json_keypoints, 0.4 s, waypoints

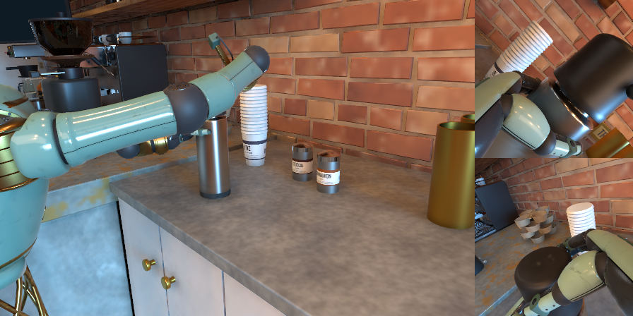R 514 -8 1229, -34 79 -50, 92 40 0, 70, tips 12 -2 105, 18 80 106, 3 79 105. L 515 -13 1152, 50 -86 9, -87 -50 0, 64, tips 13 -3 104, 18 -81 105, 3 -79 105. Camera 24 -713 1333, 60 75 -29, 77 -63 -4
{"right": {"points": [555.8, -103.1, 1289.7, 473.3, -25.9, 1229.4, 555.4, 9.9, 1229.5], "thumb": [12.5, -2.4, 105.5], "index": [17.6, 80.2, 106.2], "middle": [3.4, 79.4, 105.1]}, "left": {"points": [455.1, 90.9, 1141.9, 478.5, -33.7, 1152.2, 551.5, 8.5, 1152.4], "thumb": [12.9, -3.0, 104.4], "index": [17.5, -80.9, 105.3], "middle": [3.4, -78.9, 105.4]}}

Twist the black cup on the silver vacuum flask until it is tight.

{"right": {"points": [519.8, -112.2, 1290.1, 476.1, -11.3, 1229.1, 550.5, -6.7, 1229.0], "thumb": [12.8, 15.0, 107.3], "index": [17.0, 68.4, 107.5], "middle": [3.4, 70.8, 105.0]}, "left": {"points": [455.0, 89.6, 1142.0, 484.6, -31.4, 1152.1, 545.1, 3.6, 1152.2], "thumb": [13.2, -37.0, 98.6], "index": [16.8, -62.4, 106.6], "middle": [3.5, -65.8, 104.4]}}
